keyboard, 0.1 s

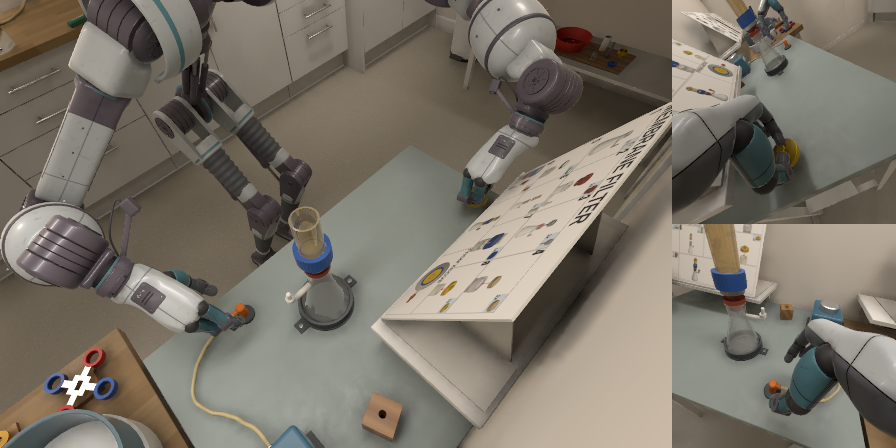R -261 601 273, 30 91 30, 70 0 -71, 42, tips 21 15 153, 22 101 154, 9 54 93. L 251 652 532, 0 100 0, 72 0 70, 3, tips 24 -39 133, 27 -71 135, 9 -55 79. Camera 1525, -7 80 59, 100 9 0

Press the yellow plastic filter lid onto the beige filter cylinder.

R> x1 L> r4 x3
